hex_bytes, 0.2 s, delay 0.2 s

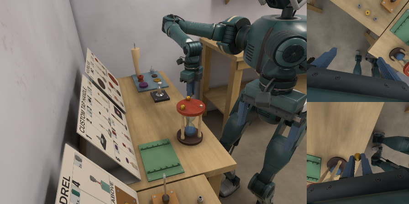R 143 469 835, -1 100 0, 70 1 72, 18. L 248 343 392, 0 100 -1, -57 0 82, 110. Base. Camera 1423, -4 52 85, 100 7 0

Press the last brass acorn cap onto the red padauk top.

68A6E86BD800800800FFF800800800800800800000800800800
